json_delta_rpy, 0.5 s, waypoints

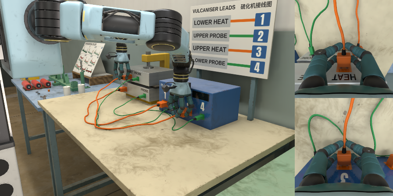R 530 -206 51, -4 0 -100, -1 100 0, 3, tips 19 -8 132, 19 11 132, -19 23 131, -19 -22 131. L 527 253 136, -5 0 -100, 1 100 0, 2, tips 19 9 132, 19 -9 132, -19 -23 131, -19 23 131. Base. Camera -109 -878 375, 56 78 -27, 81 -59 -1

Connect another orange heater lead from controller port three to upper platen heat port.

{"right": {"position": {"x": 14.4, "y": -0.5, "z": 0.0}, "rotation": {"roll": 0.0, "pitch": -0.4, "yaw": 0.0}, "grip": 0.00, "thumb": {"thumb_x": -0.3, "thumb_y": 25.6, "thumb_z": -15.7}, "index": {"index_x": 0.0, "index_y": -35.6, "index_z": -23.7}, "middle": {"middle_x": 0.0, "middle_y": -34.4, "middle_z": -16.6}, "ring": {"ring_x": 0.0, "ring_y": 33.5, "ring_z": -16.4}}, "left": {"position": {"x": 0.4, "y": 0.1, "z": -0.4}, "rotation": {"roll": 0.1, "pitch": 0.0, "yaw": 0.2}, "grip": 0.01, "thumb": {"thumb_x": -0.2, "thumb_y": -26.5, "thumb_z": -15.6}, "index": {"index_x": 0.0, "index_y": 35.0, "index_z": -24.0}, "middle": {"middle_x": 0.0, "middle_y": 35.6, "middle_z": -17.7}, "ring": {"ring_x": 0.0, "ring_y": -35.0, "ring_z": -17.0}}, "base": {"forward": 0.2, "left": 0.0, "turn_left": 0.0}}
